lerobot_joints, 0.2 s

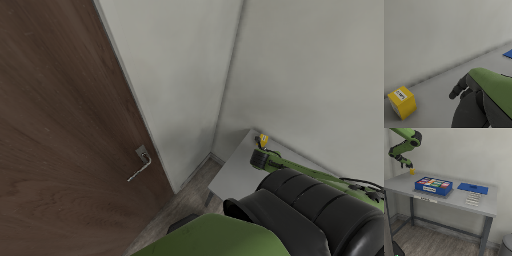R joints -38 55 113 -86 162, 265 -526 114, 45 -26 -85, -50 -86 0, 55, tips 15 -1 124, 15 95 125, 7 43 74, -10 41 66. Torso joints 851. Base. Head -25 52. Camera 118 -32 779, 56 -26 -79, -42 -91 0
{"j1.pos": -37.6, "j2.pos": 55.0, "j3.pos": 113.3, "j4.pos": -85.7, "j5.pos": 162.5, "grip.pos": 57, "thumb_x.pos": 14.7, "thumb_y.pos": -0.8, "thumb_z.pos": 124.2, "index_x.pos": 14.9, "index_y.pos": 94.8, "index_z.pos": 125.2, "middle_x.pos": 6.5, "middle_y.pos": 43.5, "middle_z.pos": 74.0, "ring_x.pos": -9.7, "ring_y.pos": 40.6, "ring_z.pos": 65.6, "t1.pos": 851.0, "forward.pos": 0.0, "left.pos": 0.0, "turn_left.pos": 0.0, "pan.pos": -25.1, "tilt.pos": 52.1}

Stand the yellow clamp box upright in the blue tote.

{"j1.pos": -34.0, "j2.pos": 53.6, "j3.pos": 110.5, "j4.pos": -86.6, "j5.pos": 160.5, "grip.pos": 47, "thumb_x.pos": 14.7, "thumb_y.pos": 5.2, "thumb_z.pos": 124.2, "index_x.pos": 14.9, "index_y.pos": 84.8, "index_z.pos": 125.2, "middle_x.pos": 6.5, "middle_y.pos": 43.5, "middle_z.pos": 74.1, "ring_x.pos": -9.7, "ring_y.pos": 40.7, "ring_z.pos": 64.8, "t1.pos": 850.9, "forward.pos": 0.0, "left.pos": 0.0, "turn_left.pos": 0.0, "pan.pos": -25.0, "tilt.pos": 52.1}
